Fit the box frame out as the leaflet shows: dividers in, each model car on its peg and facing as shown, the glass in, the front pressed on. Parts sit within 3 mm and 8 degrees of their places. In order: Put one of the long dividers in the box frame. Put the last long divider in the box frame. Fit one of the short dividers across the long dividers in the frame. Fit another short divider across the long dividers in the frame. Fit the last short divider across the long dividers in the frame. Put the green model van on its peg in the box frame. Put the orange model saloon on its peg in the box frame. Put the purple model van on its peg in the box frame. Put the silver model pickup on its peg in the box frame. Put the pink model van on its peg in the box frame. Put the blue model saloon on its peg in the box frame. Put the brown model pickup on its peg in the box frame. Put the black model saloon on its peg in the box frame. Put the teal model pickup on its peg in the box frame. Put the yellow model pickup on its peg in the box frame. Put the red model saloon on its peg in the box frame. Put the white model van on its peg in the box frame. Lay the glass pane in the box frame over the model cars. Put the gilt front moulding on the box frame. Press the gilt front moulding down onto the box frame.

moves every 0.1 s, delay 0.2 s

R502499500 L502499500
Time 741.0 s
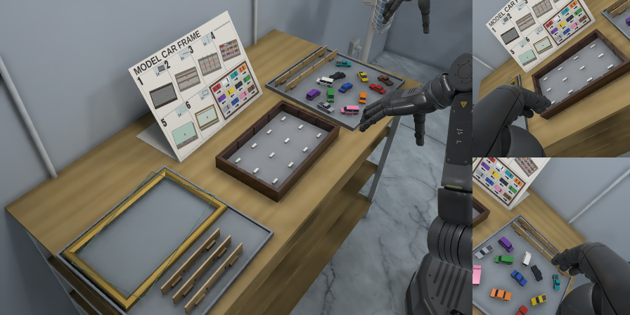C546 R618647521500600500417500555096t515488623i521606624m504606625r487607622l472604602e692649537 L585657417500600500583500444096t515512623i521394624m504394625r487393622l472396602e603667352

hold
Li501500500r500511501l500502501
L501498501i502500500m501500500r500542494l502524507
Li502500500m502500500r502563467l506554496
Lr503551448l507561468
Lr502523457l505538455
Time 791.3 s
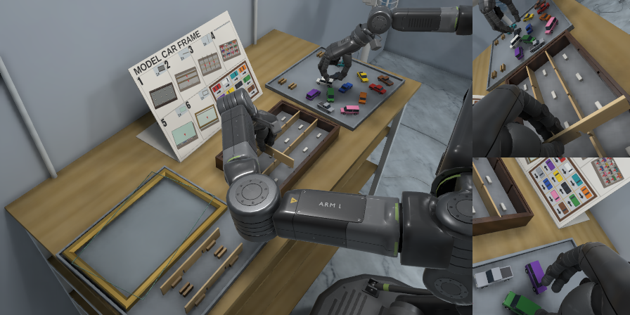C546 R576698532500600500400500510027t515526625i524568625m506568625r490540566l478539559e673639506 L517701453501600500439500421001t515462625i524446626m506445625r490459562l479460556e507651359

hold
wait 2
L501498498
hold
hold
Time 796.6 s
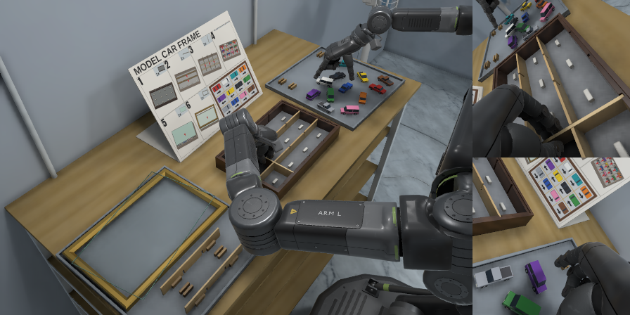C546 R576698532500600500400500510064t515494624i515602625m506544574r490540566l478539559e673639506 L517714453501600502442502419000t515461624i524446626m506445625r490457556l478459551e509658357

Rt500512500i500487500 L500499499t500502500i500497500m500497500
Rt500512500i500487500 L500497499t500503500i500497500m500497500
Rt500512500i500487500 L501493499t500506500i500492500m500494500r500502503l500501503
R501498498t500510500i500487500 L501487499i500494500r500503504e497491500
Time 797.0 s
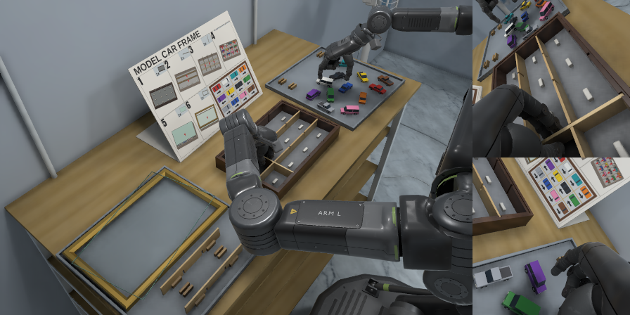C546 R576698532500600500400500510044t515507625i515587625m506544574r490540566l478539559e673639506 L517714453501600502442502419004t515463625i524444626m506443626r490457556l478459551e509659357

Rt500509500i500489500 L499479498500499500500i500496499r500500505l501502506e496486498
Rt500509500i500496500 L497471496500498500500r500500503e495483496
Rt500502500i500496500 L488469489500493500500r500500502l500500503
Rt500504500 L475474478500485500500r500500502l500500502
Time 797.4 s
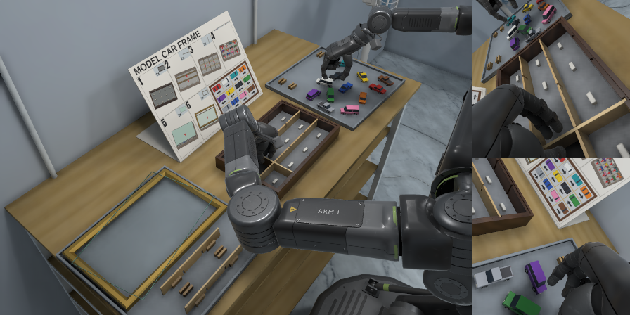C546 R576698532500600500400500510021t515521625i515570625m506544574r490540566l478539559e674639506 L517709452501600502443502418016t515468625i524438626m506437626r490459561l478460556e507654356

Rt500503499i500496499 L463483466500477500500r500500502
Rt500502500i499499500 L456491457500472500500r500500502
Rt500503499i500497499 L455497451499470500500r500500502l501500501e495488446
Rt500499500i500501500 L457499448499469500500r500500502l501500501e499487445
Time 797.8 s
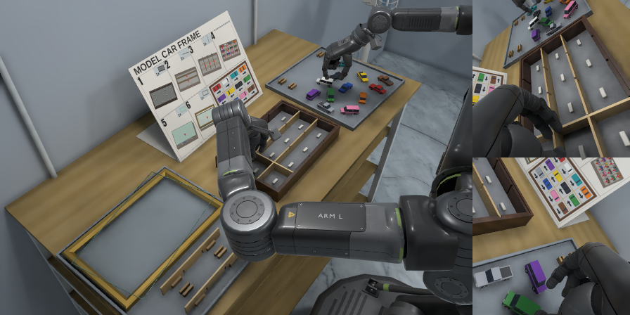C546 R576698532500600500400500510014t515526624i516567625m506544574r490540566l478539559e673639506 L506700443500600502463502407016t515469625i524438625m506437626r490459563l478461558e504649341

L461499446500469500500e503489446
L464499444500469500500r500501501e507491447
L467499441499469500500
L470500438499468499500
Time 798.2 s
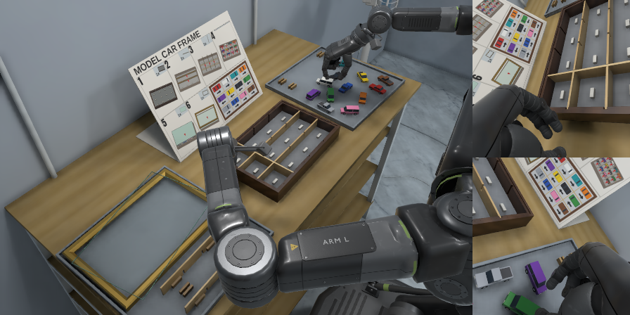C546 R576698532500600500400500510015t515526624i516567625m506544574r490540566l478539559e673639506 L491700425500600501500501400016t515469625i524438625m506437626r490459565l479461559e504645324

L474500437500468499500
L478502435500468500500
L483507436499470500500
L486516437499470499500
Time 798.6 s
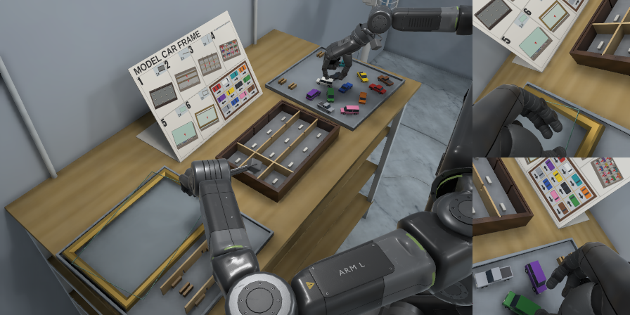C546 R576698532500600500400500510015t515525624i516568625m506544574r490540566l478539559e673639506 L477700398500600501547501412016t515469625i524438625m506437626r490460566l479461559e511643299

L490521447499475499500
L494519464500483500500
L498512481500491500500
hold
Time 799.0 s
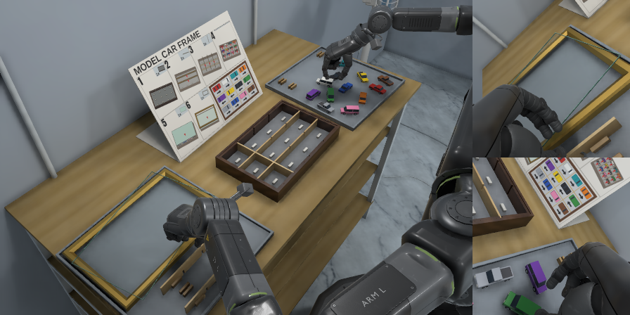C546 R577698532500600500400500510015t515525624i516568625m506544574r490540566l478539559e673639506 L472706375500600500576500435016t515469625i524438625m506437626r490460566l479461559e519644286

hold
R500499500 L500500500
hold
hold
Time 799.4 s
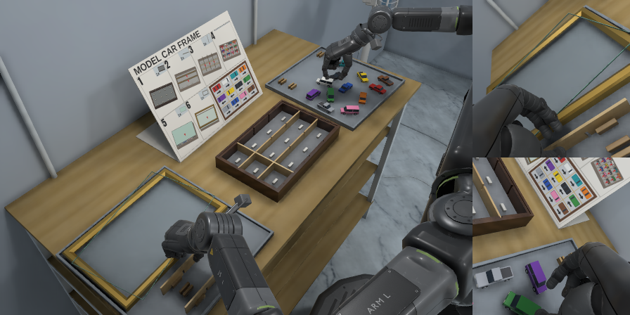C546 R577698532500600500400500510015t515525624i516568625m506544574r490540566l478539559e673639506 L472708372500600500579500439016t515469625i524438625m506437626r490460566l479461559e520644285

hold
hold
L500500501
R500498499
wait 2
R500499500
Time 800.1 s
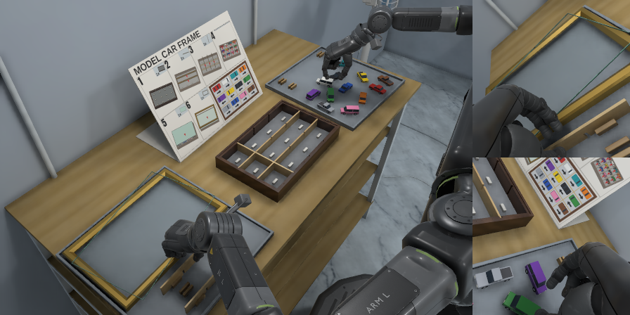C546 R576698532500600500400500510015t515525624i516568625m506544574r490540566l478539559e673639506 L472709373500600500579500439016t515469625i524438625m506437626r490460566l479461559e520644286

L500500499e499496501
L500505500
L499509501
L500512501
L500511501
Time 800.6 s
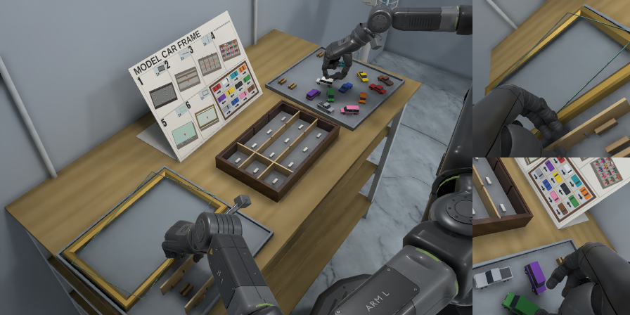C546 R576698532500600500400500510015t515525624i516568625m506544574r490540566l478539559e673639506 L471711373500600500579500439016t515469625i524438625m506437626r490460566l479461559e519644286

hold
L500502500
hold
hold
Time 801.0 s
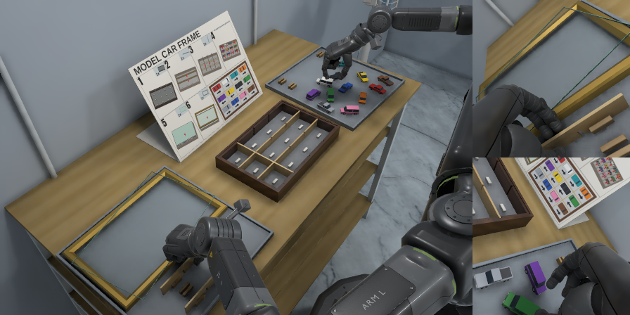C546 R576698532500600500400500510015t515525624i516568625m506544574r490540566l478539559e673639506 L471714373500600500579500439016t515469625i524438625m506437626r490460566l479461559e519645287

Lt500494500i500504500m500506500
hold
Lt500494500i500505500m500506500
Lt500495500i500505500m500506500
Lt500499500i500505500m500506500
Li500505500m500505499
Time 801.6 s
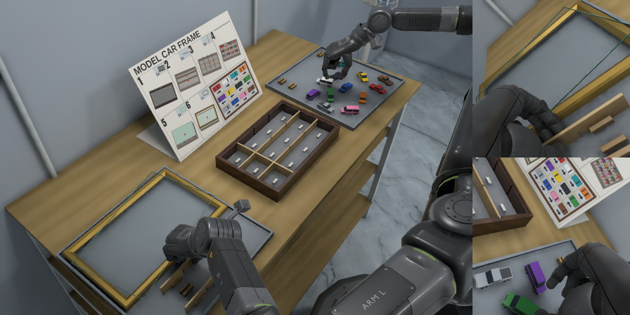C546 R576698532500600500400500510015t515525624i516568625m506544574r490540566l478539559e673639506 L471714373500600500579500439005t515463625i524442625m506444626r490460566l479461559e519645287

Lt500498499i500504500m500502499
Lt501491497i499501499m500503498
Lt501486496i499502498m500504498r500500497l500500498
Lt502485495i499504498m500506497
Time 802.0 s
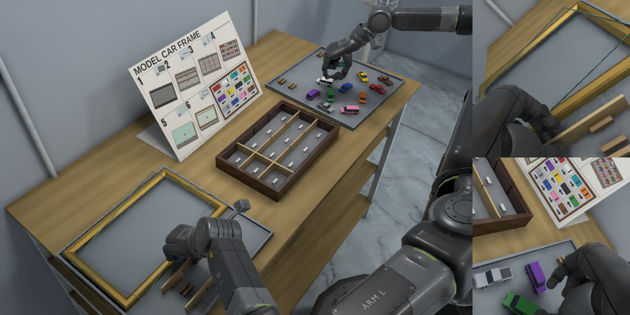C546 R576698532500600500400500510015t515525624i516568625m506544574r490540566l478539559e673639506 L471714373500600500579500439001t515463625i524447626m506447626r490460566l479461559e519645287

Lr500500497l501500497
L500498500t501488497i499503499m499506497r500500497
L500493500t501491497i499502499m499505497l501499498
L500486500t501492498m499504498r500500497l500500498
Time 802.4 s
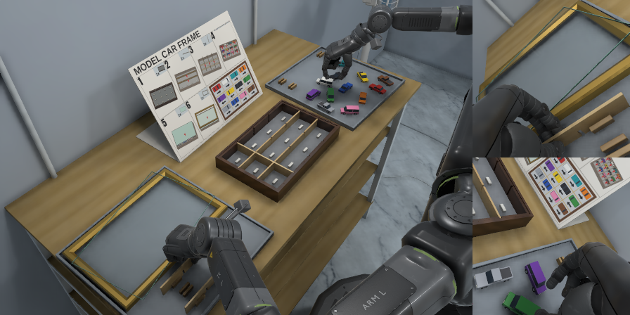C546 R576698532500600500400500510015t515525624i516568625m506544574r490540566l478539559e673639506 L471714373500600500579500439000t515461624i524446625m507447626r490460563l479461557e519645287

L500477499t500493498i500501499l500500498
L501471500t500494498r500499498l500499498
L503471505500504500500t500495498m500504498l500499499
L508478511500508500500m500503499r500499500l500499500
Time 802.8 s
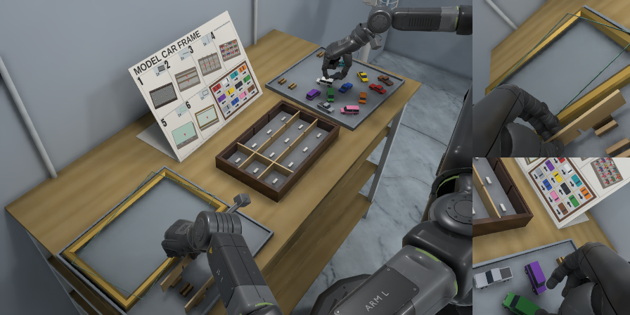C546 R576698532500600500400500510015t515525624i516568625m506544574r490540566l478539559e673639506 L471706373500600500579500439000t515461625i524445625m506446626r490460559l479460554e519643286

L514487522500516500500t500495499r500499501l500500501
L519494531500522500500r500500502l500501502
L522498536500526500500t500495499
L522499537500527500500e486500522
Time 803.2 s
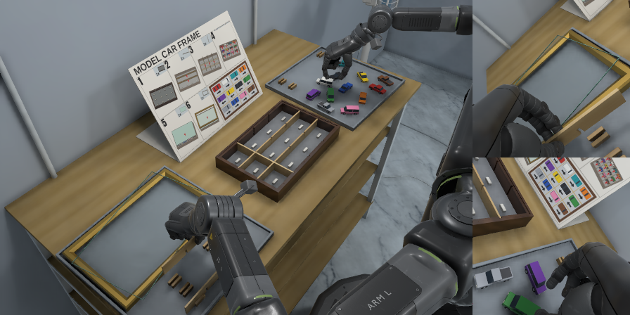C546 R576698532500600500400500510015t515525624i516568625m506544574r490540566l478539559e673639506 L476700381500600500566500425001t515461625i524445625m507446626r490459560l478460554e517642288

L523499538500528500500r500500501e485499525
L523499538500528500500t500496499
L524500538500527500500
L524500537500527500500l501500501
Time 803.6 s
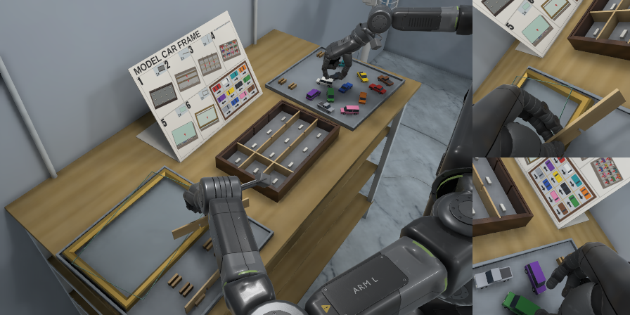C546 R576698532500600500400500510015t515525624i516568625m506544574r490540566l478539559e673639506 L484700394500600500538500407001t515461625i524445625m507446626r490459561l478460555e513642295

L524499538501528500500i500501500
L523499537501528500500
L523499537501527500500e489505540
L523499537500527500500e490504544
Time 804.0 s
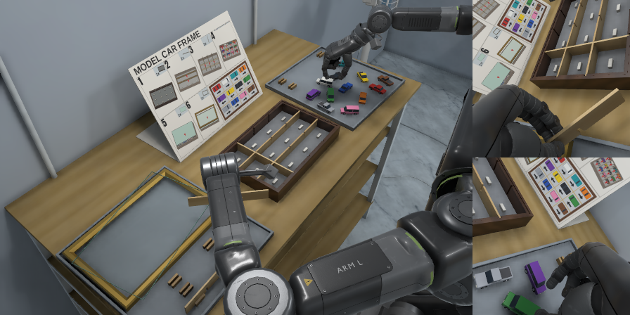C546 R576698532500600500400500510015t515525624i516568625m506544574r490540566l478539559e673639506 L495700412500600500495500400001t515462625i524445625m507446626r490459562l479460556e506645312

L523498537500527500500e493506546
L523499537500527500500e496508548
L524499538501526500500e499507549
L524500537501522500500e501505550
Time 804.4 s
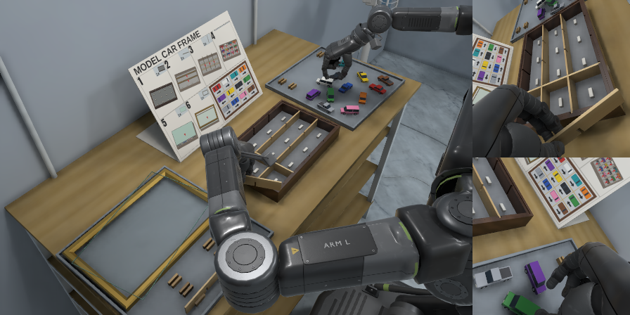C546 R576698532500600500400500510015t515525624i516568625m506544574r490540566l478539559e673639506 L504700427500600500459500409001t515462625i524445625m507446626r490459562l479460556e503647330

L523499537500515500500e504504546
L523498537500508500500e505501543
L523498537e507500539
L523499536501501500500e508499538
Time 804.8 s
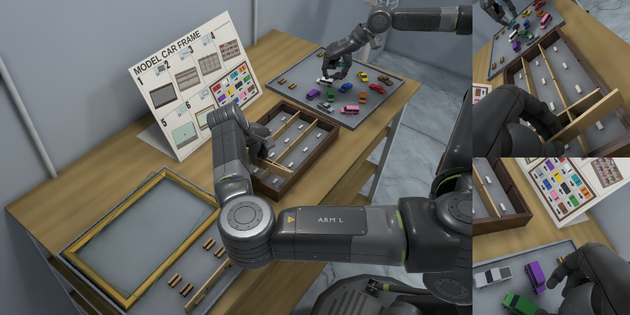C546 R576698532500600500400500510015t515525624i516568625m506544574r490540566l478539559e673639506 L512700441500600500440500420001t515462625i524445625m507446626r490459562l479460556e504648345

L523499537
L523499537
L522498536
L520499531
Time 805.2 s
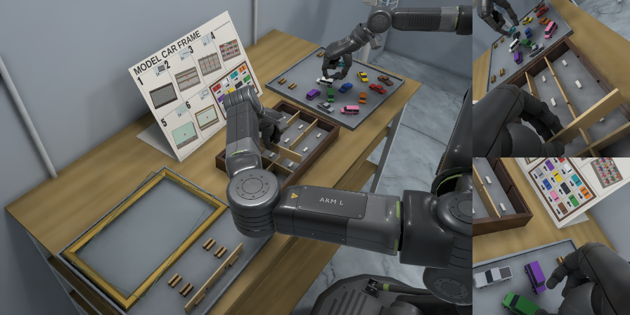C546 R576698532500600500400500510015t515525624i516568625m506544574r490540566l478539559e673639506 L523700458501600500438500421001t515462625i524445625m507446626r490459562l479460556e509649364

L515500522500500501500
L508500512
L503501504
L501503500
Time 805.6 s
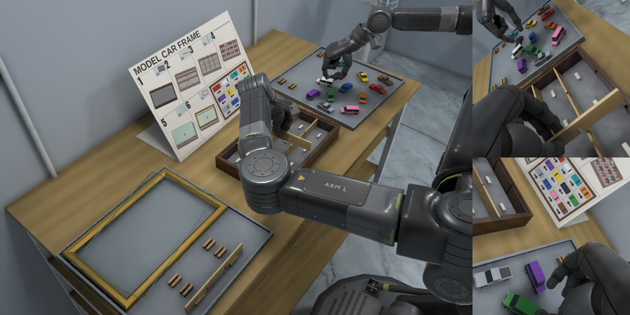C546 R576698532500600500400500510015t515525624i516568625m506544574r490540566l478539559e673639506 L529700468500600499438500421001t515462625i524445625m507446626r490459562l479460556e513649374

hold
hold
hold
hold
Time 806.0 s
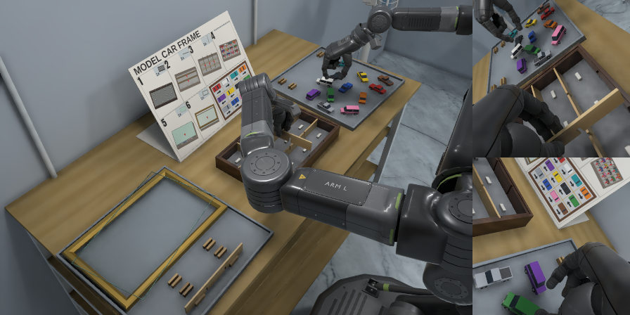C546 R576698532500600500400500510015t515525624i516568625m506544574r490540566l478539559e673639506 L529701469500600500438500421001t515462625i524445625m507446626r490459562l479460556e513649374

hold
L500498498
L500498497
hold
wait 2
